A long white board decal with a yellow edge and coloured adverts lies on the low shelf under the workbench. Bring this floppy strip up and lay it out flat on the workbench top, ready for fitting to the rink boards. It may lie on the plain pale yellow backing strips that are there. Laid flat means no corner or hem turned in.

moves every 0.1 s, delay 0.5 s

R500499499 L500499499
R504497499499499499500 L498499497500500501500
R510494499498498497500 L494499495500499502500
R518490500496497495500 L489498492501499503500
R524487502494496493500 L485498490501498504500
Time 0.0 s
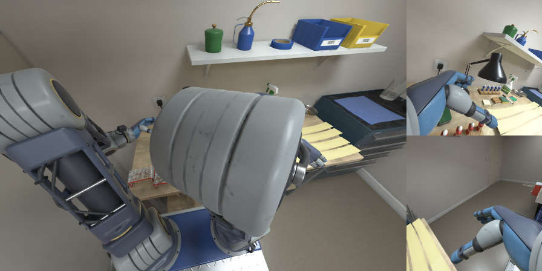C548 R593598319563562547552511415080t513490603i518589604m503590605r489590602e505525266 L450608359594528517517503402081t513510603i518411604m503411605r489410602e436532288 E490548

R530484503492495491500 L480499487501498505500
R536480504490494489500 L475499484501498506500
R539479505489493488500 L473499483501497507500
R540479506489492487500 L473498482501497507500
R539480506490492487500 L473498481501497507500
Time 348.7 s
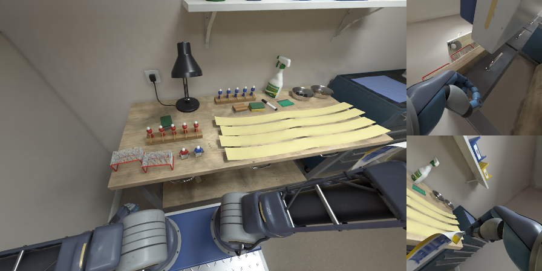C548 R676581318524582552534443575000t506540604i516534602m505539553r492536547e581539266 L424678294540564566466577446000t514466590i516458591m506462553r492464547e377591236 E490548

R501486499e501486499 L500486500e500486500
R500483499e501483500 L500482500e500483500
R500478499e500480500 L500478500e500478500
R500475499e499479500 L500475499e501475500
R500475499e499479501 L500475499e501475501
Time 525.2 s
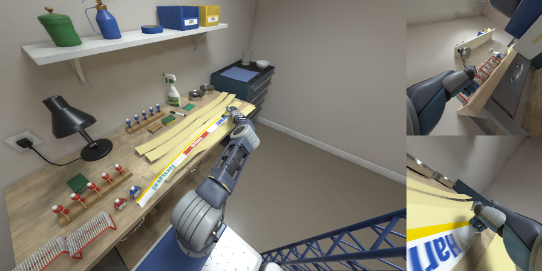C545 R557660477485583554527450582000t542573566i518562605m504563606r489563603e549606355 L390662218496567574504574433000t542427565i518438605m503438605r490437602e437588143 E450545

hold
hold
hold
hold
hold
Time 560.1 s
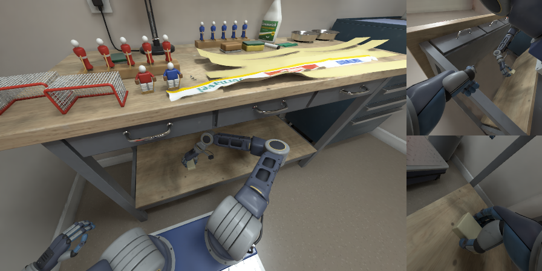C546 R480678362496600498405495469042t512514604i518569605m504569605r490569602e578621339 L397647271535567565468574441000t542427565i518438605m503438605r490437602e401569193 E482545

R549490507500516501500e532494461
R552489504500517501500e532496455
R553489501500517501500e530496452
R552490497500517501500e526496451
R548491495500516500500e522495453
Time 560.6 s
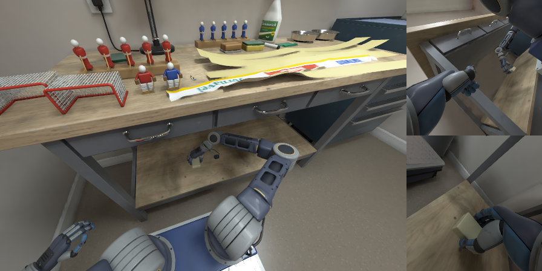C545 R496674369494600499401494485042t513514604i518569606m504569605r490569602e591620332 L399646274535567565469574441000t542427565i518438605m503438605r490437602e403568196 E482545

R541491494500514500500e516495459
R533493493500511500500
R524495494500508500500
R513498496
R505498498500501500500
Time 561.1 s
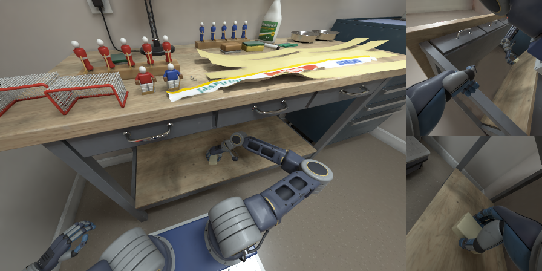C545 R521670370492600501401492514042t513514604i518569606m504569605r490569602e606618307 L399647274535567565469574441000t542427565i518438605m503438605r490437602e403569196 E482545

hold
hold
hold
hold
hold
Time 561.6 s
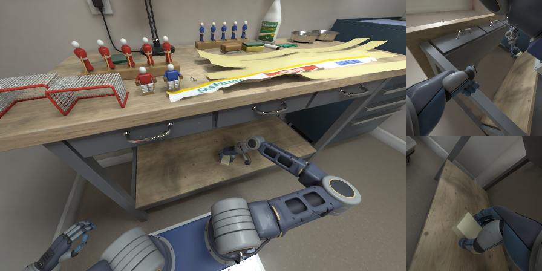C545 R534668367492600502405492529042t513514604i518569606m504569605r490569602e610617295 L399647274535567565469574441000t542427565i518438605m503438605r490437602e403569196 E482545

R500500500
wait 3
R506499497500502501500
R514499495500504501500
R523498492501505501500
R530497489501507501500e505503467
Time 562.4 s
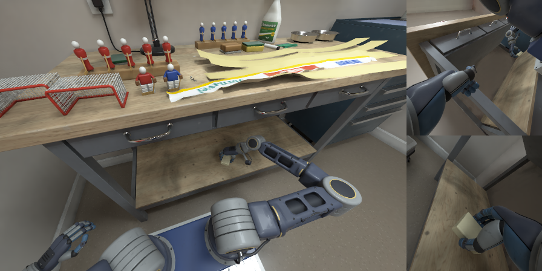C545 R535668367492600502405492529042t513514604i518569606m504569605r490569602e610617295 L399647274535567565469574441000t542427565i518438605m503438605r490437602e403569196 E482545

R539497486501509502500e504506459
R545497484501511502500e502505455
R548495483501512502500e500504452
R546495484500511502500e498504458
R534496488500508501500e497504471
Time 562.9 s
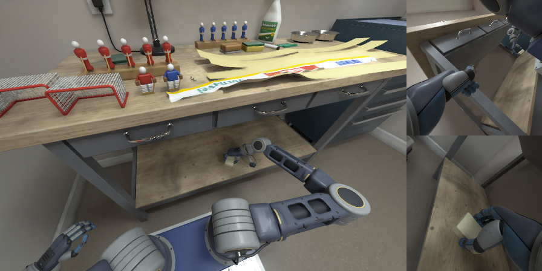C545 R544668364491599504407490536042t513514604i518569606m504569605r490569602e612617285 L399647274535567565469574441000t542427565i518438605m503438605r490437602e403569196 E482545

R521498492501506500500e497502482
R514498494501504500500
R511498494500503501500e500478491
R511497495500503502500e499439498
R515497495501505501500e496434499
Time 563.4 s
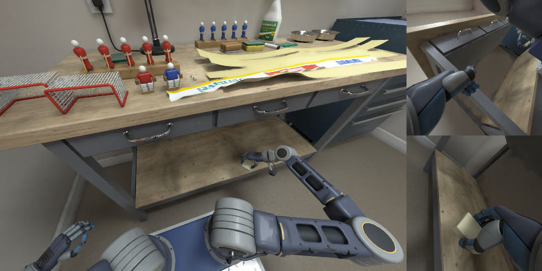C545 R567665356488599507417486553042t513514604i517569606m504569605r490569602e611620263 L399646274535567566469574441000t542427565i518438605m503438605r490437602e403568196 E482545

R518497494501505500500e493450498
R522497491501507501500e489449500
R529496488502509502500e484443502
R535494485502511502500e482447502
R540493483503513502500e482456502
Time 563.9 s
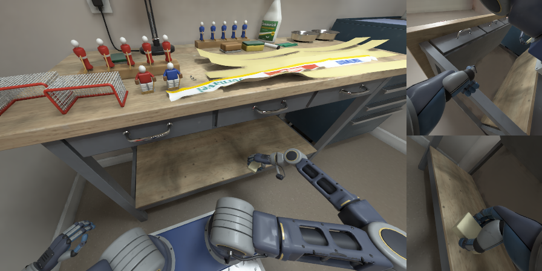C545 R573664354487599509421484559042t513514604i517569606m504569605r490569602e610601259 L399646274535567565469574441000t542427565i518438605m503438605r490437602e403568196 E482545

R544491482503515502500e482462502
R544489482504517503500e484470502
R539486484504517503500e485475501
R531483487505517503500e485477501
R522481491505515503500e485478502
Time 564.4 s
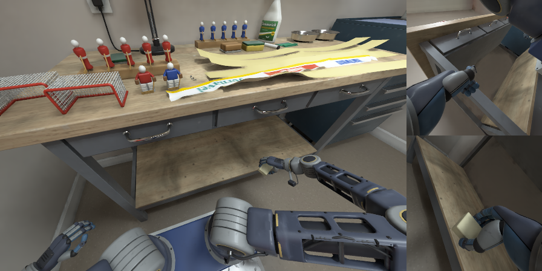C545 R590662347487598515433480571042t513514604i517569606m504569605r490569602e602575259 L399646274535567565469574441000t542427565i518438605m503438605r490437602e403568196 E482545

R515479494505513502500e485479502
R510480496504511502500e486482502
R507484497503509502500e489486502
R504489498502506501500e492490502
Re496495501
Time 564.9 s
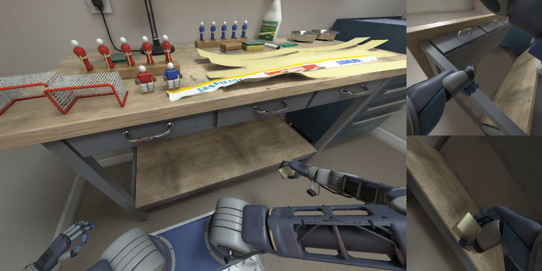C545 R609654340488596526458471586042t513514604i517569606m504569605r490569602e594561260 L399647274535567565469574441000t542427565i518438605m503438605r490437602e403568196 E482545

hold
R500499500
Rt500523494i501487498m499493499r500497500
hold
R500498499 L500497500
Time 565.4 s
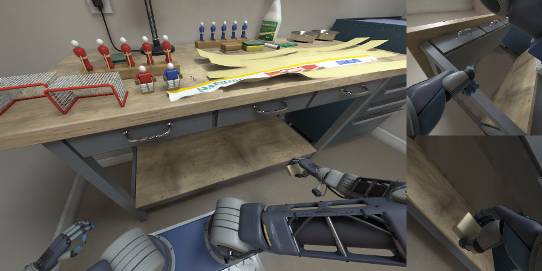C545 R612647339490594532471466589042t513514604i517569606m504569605r490569602e589554261 L399647274535567565469574441000t542427565i518438605m503438605r490437602e403568196 E482545

R500494499e501495500 L500494500e500495500
R500490500e501491500 L500491500e499491499
R500488500e501488500 L500488499e499488499
R500485500e501486500 L500485499e500485500
R500481499e500482500 L500482500e500482500
R500478499e500479500 L500479500e500479500
R500476500e499477500 L500476500e501477500
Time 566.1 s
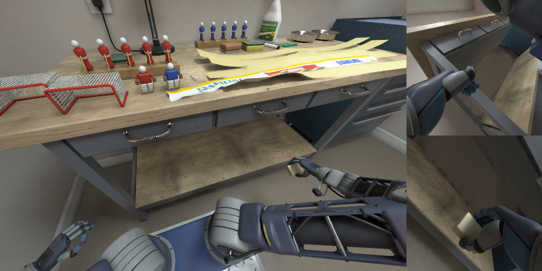C545 R612645339490594532471466589042t513514604i518569605m503569605r490569602e589552261 L399644274535567565469574441000t542427565i518438605m503438605r490437602e403566196 E482545

R500473500e498476501 L500473500e503474501
R500475500e498477501 L500475500e502476501
R500477500e499478501 L500477500e501477500
R500478500e500479500 L500478500e500479500
R500479499e500479500 L500479499e500479500
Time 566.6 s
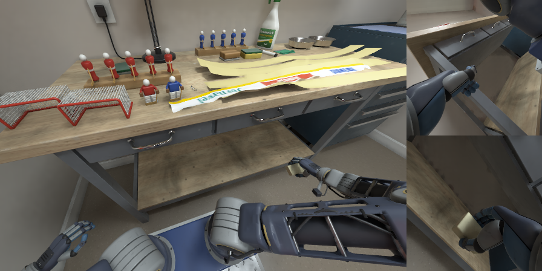C545 R611645337490594532472466590042t513514604i518569605m503569605r490569602e587551260 L397645274535567565468574441000t542427565i518438605m503438605r490437602e402565196 E482545

R501479499e500480500 L500479499e500479500
R500480500e501480500 L500480500e500480500
R500479500e500480500 L501479500e500480499
R500478500e500479500 L501478500e501479500
R500478499e500479500 L500479500e500479500
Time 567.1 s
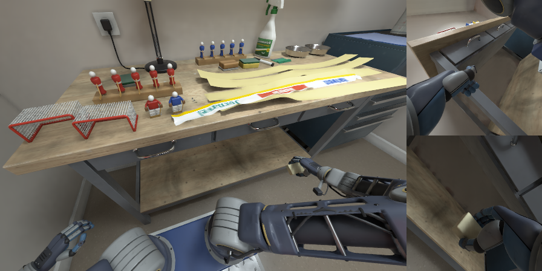C545 R613644339490594532471466589042t513514604i518569605m503569605r490569602e589550261 L400643274535567565469574441000t542427565i518438605m503438605r490437602e405564197 E482545

R500479499e501480500 L500480499e499480500
R500478499e500479500 L500479499e500479500
R500478500e500479500 L500478500e500479500
R500479500e501480500 L500479500e500480500
R500478500e500479501 L500478500e500479500
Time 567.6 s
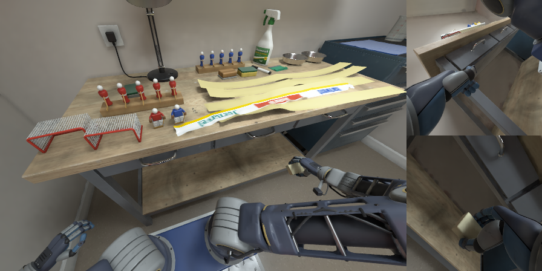C545 R613644338490594532471466590042t513514604i518569605m503569605r490569602e588550260 L399643274535567565469574441000t542427565i518438605m503438605r490437602e404564196 E482545

R500478500e500479501 L500478499e500479500
R500479499e501479500 L500479499e500479500
R500478499e500479500 L500478500e500479500
R500478499e500479500 L500478500e500479500
R500479500e501480500 L500479500e500480500
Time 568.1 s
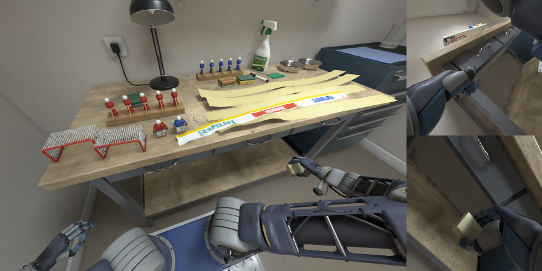C546 R609649336490594532471466589042t513514604i518569605m503569605r490569602e585555259 L396648271535567566469574441000t542427565i518438605m503438605r490437602e402569194 E482545

R500478500e500479500 L500479499e500479500
R501478500e500479500 L500479499e500479500
R501478499e500479500 L500478500e500478500
R500479499e501480500 L500479500e500479500
R500478500e500479500 L500479500e500479500
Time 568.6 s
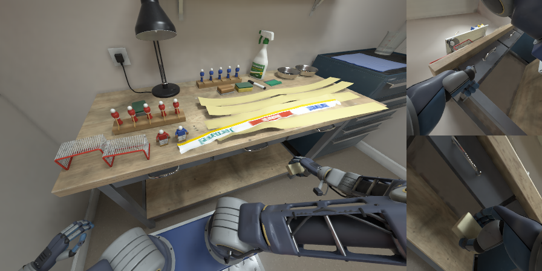C545 R610641336489594532471466589042t513514604i518569605m503569605r490569602e586548258 L398641270534567566469574440000t542427565i518438605m503438605r490437602e403562192 E482545

R500478500t502524494i499487498m501493499e500479501 L500479499e500479500
R500478500e500479501 L501478499e500479500
R500479499e500479500 L501479500e500479500
R500480499e501480500 L500480500e500480500
R500479499e500480500 L500479500e500480500
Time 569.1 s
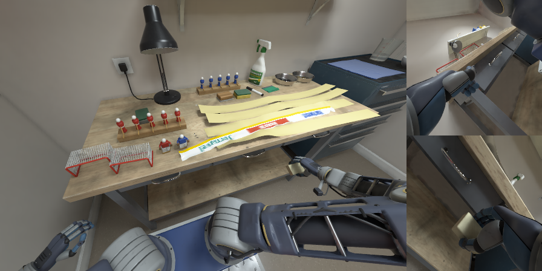C545 R610642340490594532471466590042t513514604i518569605m503569605r490569602e585548263 L397641277535567565468574441000t542427565i518438605m503438605r490437602e401562199 E482545

R500479500e501480500 L500479499e500480500
R500479500e500479500 L500479499e500479500
R500479499e500479500 L500479500e500479500
R500478499e500479500 L500478500e500479500
R500478499e500479500 L500478499e500479500
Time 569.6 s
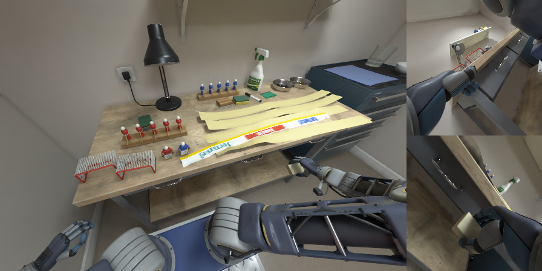C545 R611644337490594532471466590042t514514604i518569605m504569605r490569602e587550259 L398643273535567565469574441000t542427565i518438605m503438605r490437602e403564195 E482545

R500479500e501480500 L500480499e500480500
R500482500e502482500 L500483500e498483499
R500486500e504484500 L500486500e497486499
R500489499e503488500 L500489499e498489499
R500492499e501493500 L500492499e500492500
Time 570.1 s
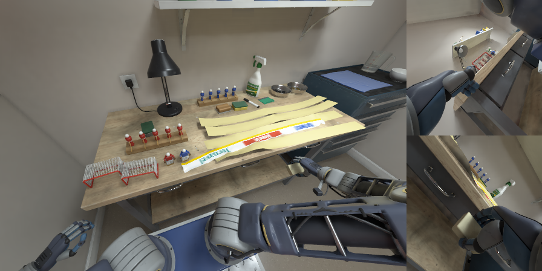C545 R609642335490594532471466590042t514514604i518569605m504569605r490569602e584548258 L396642272535567565468574441000t542427565i518438605m503438605r490437602e400562194 E482545

Re500497500
hold
hold
R501497500
R500491499501500501500e494493505
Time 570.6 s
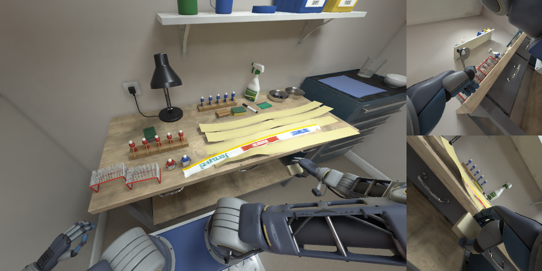C544 R611645338490594532471466589042t514514604i518569605m504569605r490569602e588552260 L398644274535567565469574441000t542427565i518438605m503438605r490437602e402566196 E482545

R500484499502500501500e489487510
R500474500502500501500t500523494m500493500e483481514
R499465500503500501500e478476516
R498456501505500501500e472473519
R495451503506500502500e468473521
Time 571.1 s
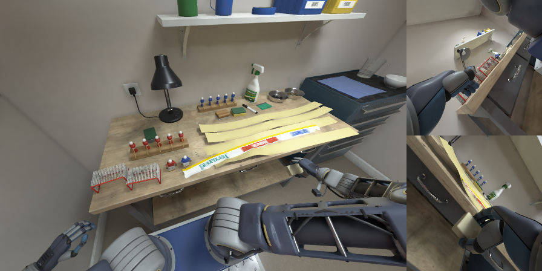C544 R611645338489594533471466589042t514514604i518569605m504569605r490569602e587552261 L398645274535567565469574441000t542427565i518438605m503438605r490437602e402567196 E482545

R487453511505503502500e463473523
R479460520504506501500e458474524
R471469528503507501500e459478521
R467477533502507501500
R464486535502506500500
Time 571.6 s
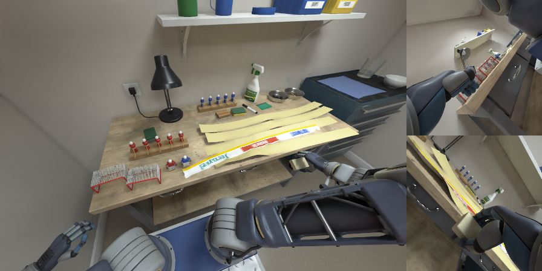C544 R610625339487591539472458587042t513514604i518569605m503569606r490569602e574539270 L398645274535567565469574441000t542427565i518438605m503438605r490437602e402567196 E482545

R462493536501504500500
R461497536499503500500
R461499536498502500500
R460500535498501500500
R460500535497500500500 L501499500
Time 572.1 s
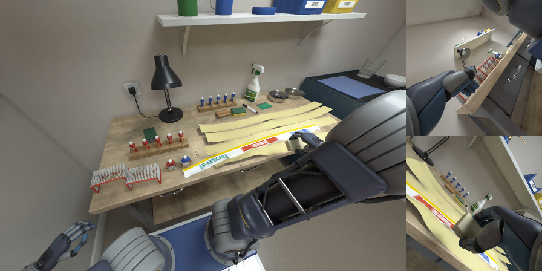C545 R600612354490589545482454587042t513514604i518569605m503569606r490569602e558529281 L402646273534567566469574440000t542427565i518438605m503438605r490437602e407568195 E482545

R460500535497500499500
R460500535498501499500
R459500534498501499500
R459500533498500500500
R459501533498500500500e501503514
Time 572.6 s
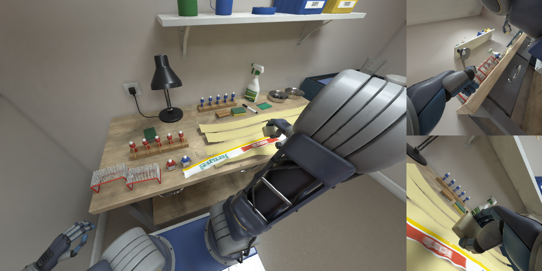C545 R579611373492590543485456589042t513514604i518569605m503569606r490569602e548527286 L402646273534567566469574440000t542427565i518438605m503438605r490437602e407568195 E482545

R459501534497501499500e502504517
R459501533497501499500
R458501533497501500500
R459503533495500500500
R458504532493500499500
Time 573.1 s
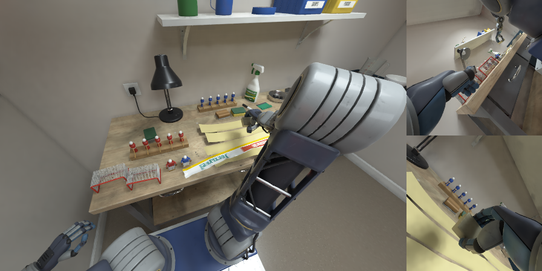C545 R554612394493592538485461591042t513514604i518569605m503569606r490569602e546527293 L402646274534567566469574440000t542427565i518438605m503438605r490437602e407568195 E482545

R459507532492500498500
R458510531492500498500
R460514531491500499500
R461517529491500499500
R467521525491500498500
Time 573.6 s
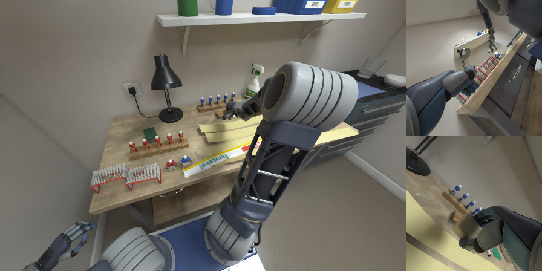C545 R531614411495596529486470594042t513514604i518569605m503569606r490569602e543531307 L402646274534567566469574440000t542427565i518438605m503438605r490437602e407568195 E482545

R472524520491500498500
R482527514493500499500
R490527508496500500500
R496524503498500500500
R498521500
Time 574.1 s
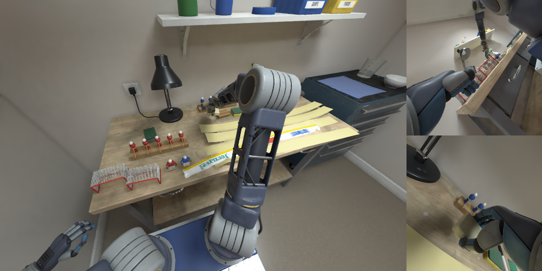C545 R511622426497599514485486598042t513514604i518569605m503569606r490569602e537541327 L402646273534567566469574440000t542427565i518438605m503438605r490437602e407568195 E482545

R500516499
R500511499
R501505499
hold
hold
